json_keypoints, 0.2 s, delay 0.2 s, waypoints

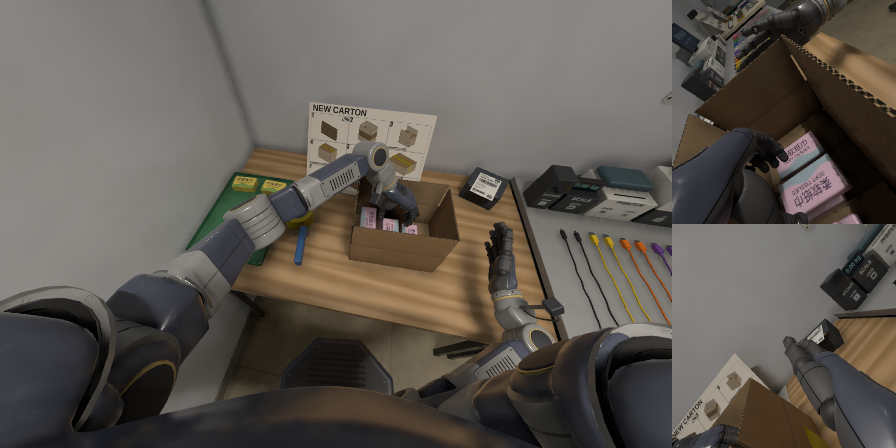R 409 -326 933, 73 68 0, 68 -73 0, 29, tips 55 104 75, 26 143 96, 5 153 102, -18 145 97, -40 123 85. L 507 -151 870, -3 6 -100, 9 99 5, 62, tips 15 -8 124, 21 -85 126, 4 -86 126, -12 -86 122, -28 -88 109. Base. Head 3 56. Camera 104 3 1435, 56 3 -83, 6 -100 0
{"right": {"points": [321.1, -408.5, 932.6, 391.8, -308.5, 932.7, 425.6, -344.5, 932.6], "thumb": [54.9, 103.6, 74.8], "index": [26.5, 143.1, 96.4], "middle": [4.8, 152.8, 102.2], "ring": [-17.6, 145.3, 97.1], "little": [-40.0, 122.7, 85.4]}, "left": {"points": [510.3, -158.1, 990.2, 511.0, -110.3, 872.7, 503.3, -192.3, 868.2], "thumb": [15.1, -8.0, 124.4], "index": [21.4, -85.4, 125.6], "middle": [3.9, -85.6, 125.5], "ring": [-12.2, -86.1, 121.5], "little": [-28.0, -88.0, 109.3]}, "base": [0.0, 0.0, 0.000], "head": [0.060, 0.978]}

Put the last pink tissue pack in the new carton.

{"right": {"points": [321.2, -407.8, 933.1, 392.1, -307.9, 932.9, 425.7, -343.9, 932.7], "thumb": [54.7, 104.0, 74.7], "index": [26.5, 143.5, 97.2], "middle": [4.6, 152.9, 102.2], "ring": [-17.5, 144.8, 97.5], "little": [-40.1, 122.4, 84.7]}, "left": {"points": [510.1, -157.6, 1090.2, 510.9, -110.6, 972.5, 503.4, -192.0, 968.4], "thumb": [15.2, -7.3, 124.4], "index": [21.4, -86.1, 125.6], "middle": [3.9, -85.8, 125.6], "ring": [-12.1, -86.3, 121.5], "little": [-27.9, -88.0, 109.3]}, "base": [-0.3, -0.1, 0.000], "head": [0.071, 0.967]}
